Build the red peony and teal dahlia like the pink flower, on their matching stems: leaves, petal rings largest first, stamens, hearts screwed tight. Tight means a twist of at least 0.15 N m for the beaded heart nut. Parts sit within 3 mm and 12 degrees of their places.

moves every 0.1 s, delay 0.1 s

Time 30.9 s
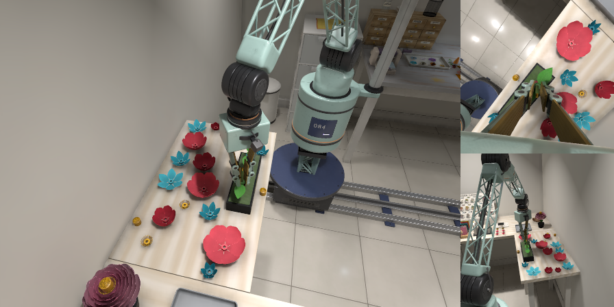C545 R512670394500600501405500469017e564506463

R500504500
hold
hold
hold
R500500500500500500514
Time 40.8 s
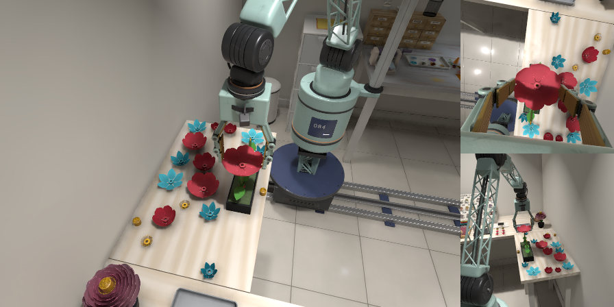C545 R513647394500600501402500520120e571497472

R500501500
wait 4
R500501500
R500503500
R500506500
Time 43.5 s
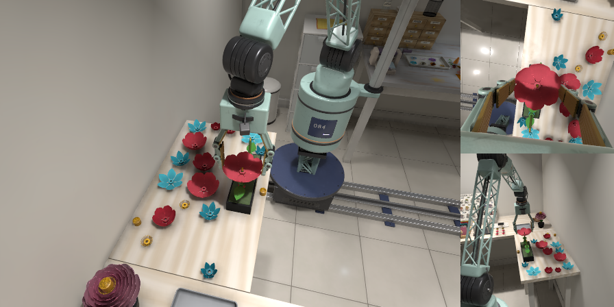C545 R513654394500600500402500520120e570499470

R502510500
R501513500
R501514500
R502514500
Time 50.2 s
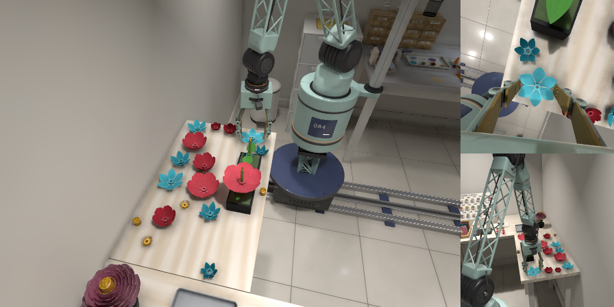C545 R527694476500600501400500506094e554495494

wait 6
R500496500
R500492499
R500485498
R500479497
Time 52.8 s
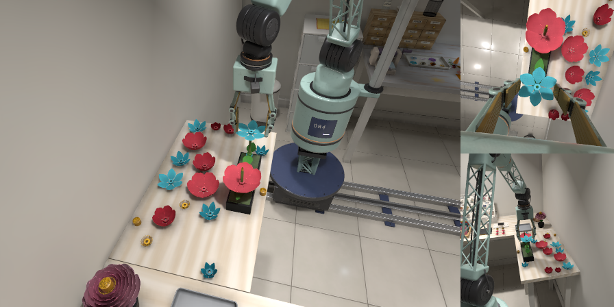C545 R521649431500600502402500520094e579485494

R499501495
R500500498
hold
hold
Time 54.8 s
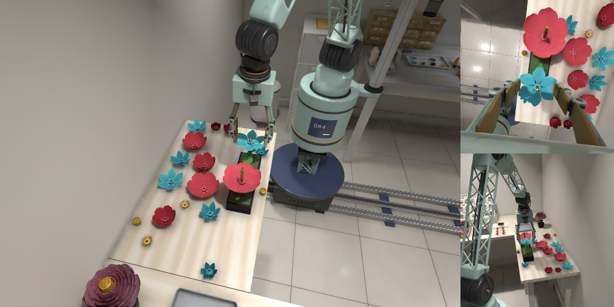C545 R521657429500600500402500521094e576488490

hold
R500501499
R500503499
R500507499
R500510499
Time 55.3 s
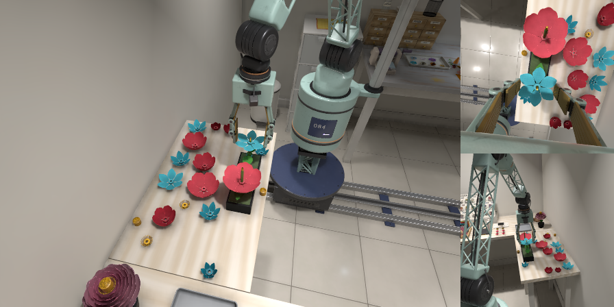C545 R521658429500600500402500521094e575488489

R500512499
R500514499
R500515499
R500514499
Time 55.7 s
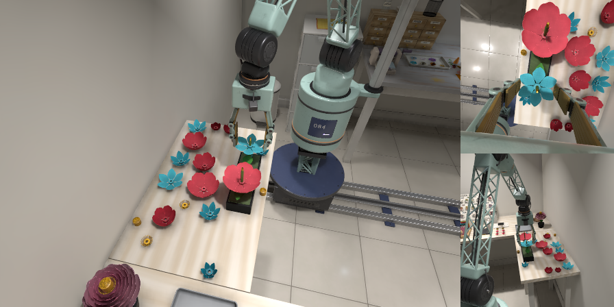C545 R521663429500600501402500521094e572490486

R500512499
R500511500
R500509499
R500505499
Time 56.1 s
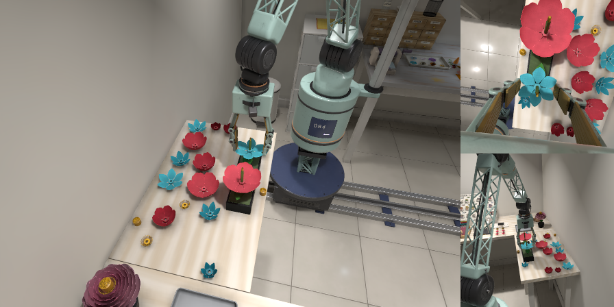C545 R521668429500600500402500521094e570492484

R500502499
hold
hold
hold
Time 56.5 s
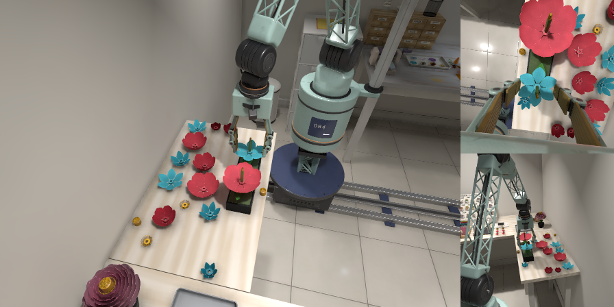C545 R521669429500600500402500521094e570492483

R500500499500500500514
R500500499500500500512
hold
R500500500
hold
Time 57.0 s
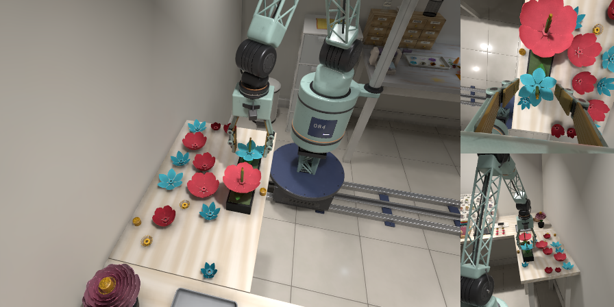C545 R521669429500600501402500521106e570492483

hold
hold
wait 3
R500496500
R500489500
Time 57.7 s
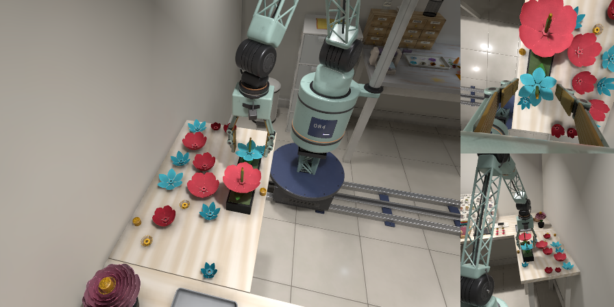C545 R521669429500600500402500521106e570492484

R501479501
R501472501
R500468501
R498469501
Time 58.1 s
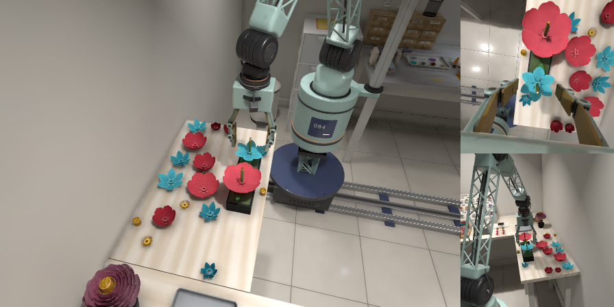C545 R521659429500600500402500521106e576487490

R494476497501497500500
R489485493501494499503
R482494488501491499500
R475498485500488500507
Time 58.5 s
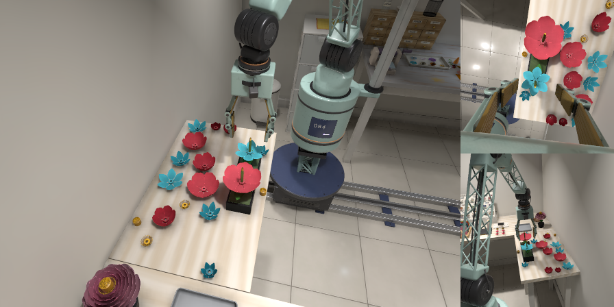C545 R517649427500600500401500515106e576487491

R470501482500485500500
R467501482500484500503
R467505482499483501500
R468509482499483501503
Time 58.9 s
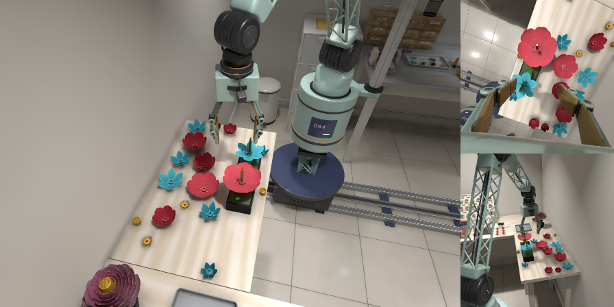C545 R504649420501600501400501492116e567493485

R467517481499484501500
R467525481499484501503
R468533481499484502500
R470536482499484502500
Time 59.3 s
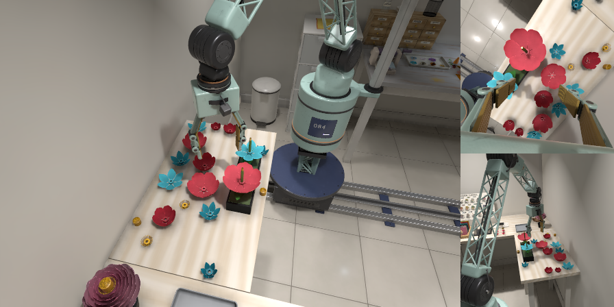C545 R490657411502600501406502467122e554504475

R474538485499487502500
R479537488498490502500
R487537492498494502500
R494537496499497503505
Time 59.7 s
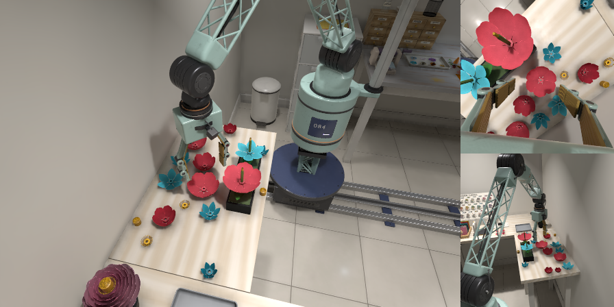C545 R479674405502600502413502450122e543516466

R498533499
R500527501
R500518502498500501497
R500511501
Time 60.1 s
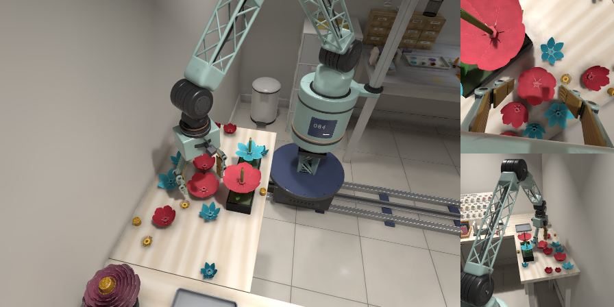C545 R478687404500600501414501448127e540521463

R500504501
hold
R500500500
hold
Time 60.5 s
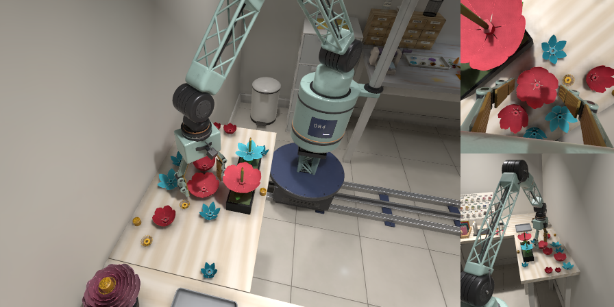C545 R478689405500600500414500448124e539521463

hold
hold
R500500500500501500496
hold
hold
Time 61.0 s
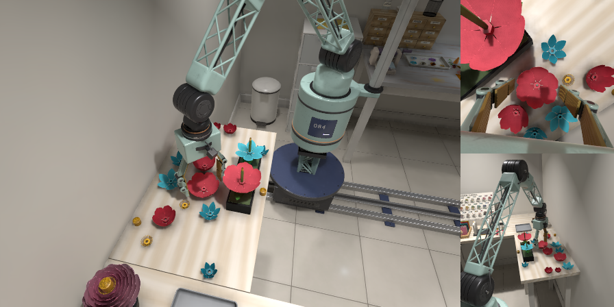C545 R478689404500600500414500449121e539522463

hold
R500500500500499500488
hold
hold
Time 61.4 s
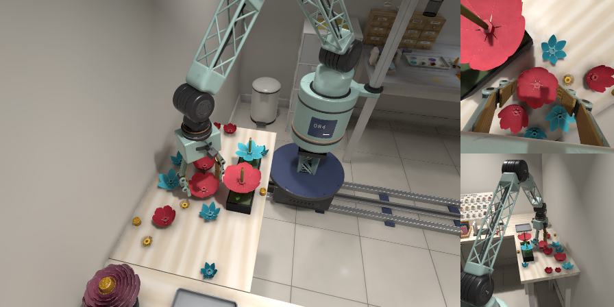C545 R478689404500600500414500448109e539522463

hold
R500500500500501500494
hold
hold
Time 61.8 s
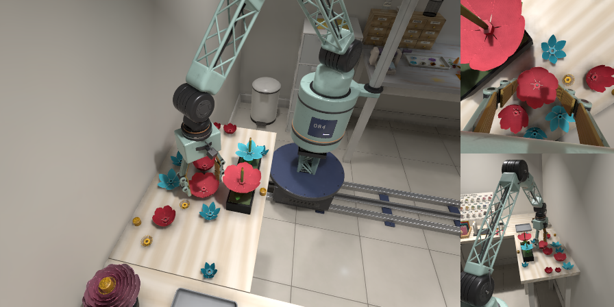C545 R478689404500600500414500449108e539521463

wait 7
R500496500
R500490500
R499481500
R499474500
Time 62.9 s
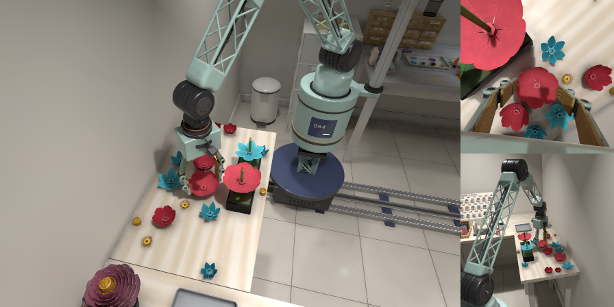C545 R478684404499600500414499449108e541519464

R501466500
R502459499
R507457498501501500500
R514458495501503499500
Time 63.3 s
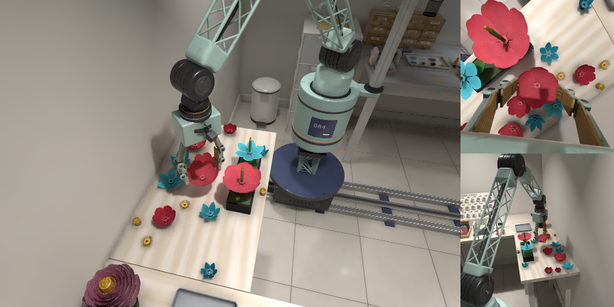C545 R479668404499600499414499450108e548511470

R523459491501504499500
R531460489501505499500
R535464488501506499500
R537470487501507499500
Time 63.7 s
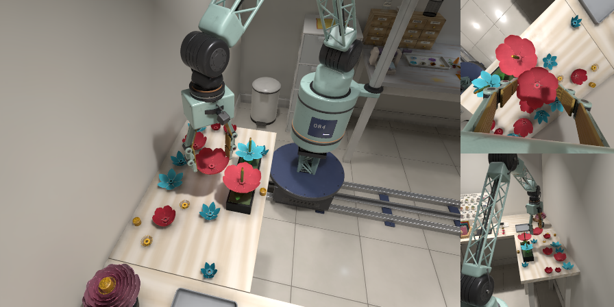C545 R491650400498600500410498457108e560502473

R537480487501507498500
R536488488501507498500
R531497489500506498500
R526501491500505498500
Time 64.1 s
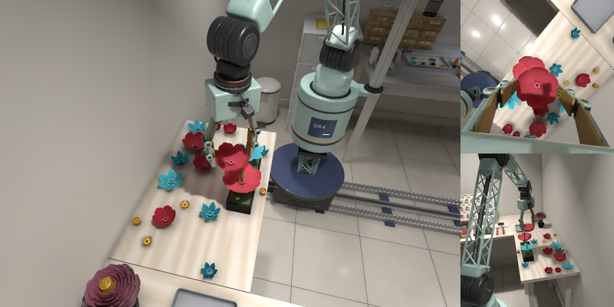C545 R507644395499600501406499466108e570497473

R518503494
R511502497500502499500
R505501499
hold
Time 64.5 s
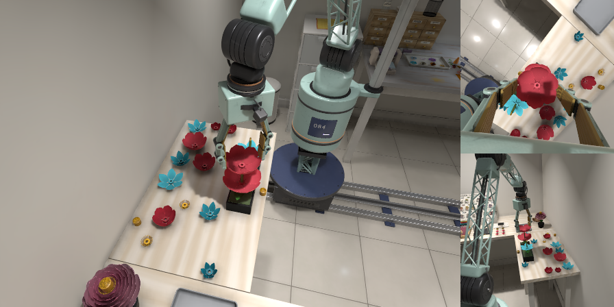C545 R512645393499600501405500470108e572497473

hold
hold
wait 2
R501501500
R501503500
